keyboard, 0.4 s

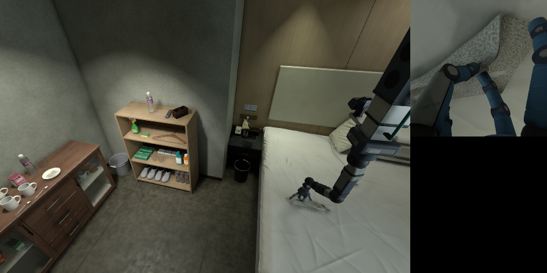R 874 1485 1026, 0 100 0, 8 0 100, 0, tips 0 -9 147, 90 0 145, 0 7 147, -96 0 143. Base. Camera 1529, 0 60 80, 100 0 0

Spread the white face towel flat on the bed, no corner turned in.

> d2 r19 w8 q1 x1
